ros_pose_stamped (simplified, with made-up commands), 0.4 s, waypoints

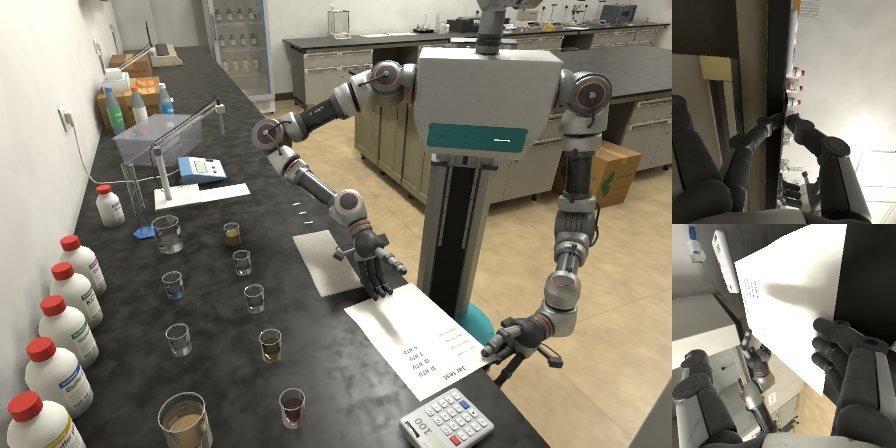R 501 -186 46, 60 54 -59, -43 -39 -81, 119, tips 0 -96 132, 23 41 146, 0 41 146, -23 41 146. L 629 47 1, 67 -74 0, 0 0 100, 0, tips 0 11 146, 23 -102 130, 0 -5 148, -23 -103 129. Base. Camera 1310 -126 706, -84 -20 -51, -22 97 -1
right_pose: {position: {x: 0.5013, y: -0.1863, z: 0.0461}, orientation: {x: -0.814, y: 0.361, z: -0.185, w: 0.415}}
right_gripper: {position: 0.1194}
right_thumb: {thumb_x: 0.0000, thumb_y: -0.0962, thumb_z: 0.1322}
right_index: {index_x: 0.0230, index_y: 0.0409, index_z: 0.1463}
right_middle: {middle_x: 0.0000, middle_y: 0.0409, middle_z: 0.1463}
right_ring: {ring_x: -0.0230, ring_y: 0.0409, ring_z: 0.1463}
left_pose: {position: {x: 0.6291, y: 0.0474, z: 0.0007}, orientation: {x: 0.660, y: 0.254, z: 0.257, w: 0.658}}
left_gripper: {position: 0.0000}
left_thumb: {thumb_x: 0.0000, thumb_y: 0.0111, thumb_z: 0.1461}
left_index: {index_x: 0.0230, index_y: -0.1020, index_z: 0.1296}
left_middle: {middle_x: 0.0000, middle_y: -0.0054, middle_z: 0.1483}
left_ring: {ring_x: -0.0230, ring_y: -0.1025, ring_z: 0.1292}
base: {forward: 0.0000, left: 0.0000, turn_left: 0.000}

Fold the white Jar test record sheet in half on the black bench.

right_pose: {position: {x: 0.5034, y: -0.1858, z: 0.0442}, orientation: {x: -0.813, y: 0.362, z: -0.185, w: 0.418}}
right_gripper: {position: 0.1222}
right_thumb: {thumb_x: 0.0000, thumb_y: -0.0958, thumb_z: 0.1325}
right_index: {index_x: 0.0230, index_y: 0.0445, index_z: 0.1465}
right_middle: {middle_x: 0.0000, middle_y: 0.0446, middle_z: 0.1465}
right_ring: {ring_x: -0.0230, ring_y: 0.0446, ring_z: 0.1465}
left_pose: {position: {x: 0.6254, y: 0.0414, z: 0.0307}, orientation: {x: 0.694, y: 0.131, z: 0.366, w: 0.605}}
left_thumb: {thumb_x: 0.0000, thumb_y: 0.0050, thumb_z: 0.1441}
left_index: {index_x: 0.0230, index_y: -0.0920, index_z: 0.1369}
left_middle: {middle_x: 0.0000, middle_y: 0.0045, middle_z: 0.1443}
left_ring: {ring_x: -0.0230, ring_y: -0.0930, ring_z: 0.1361}
base: {forward: -0.0001, left: -0.0001, turn_left: 0.000}
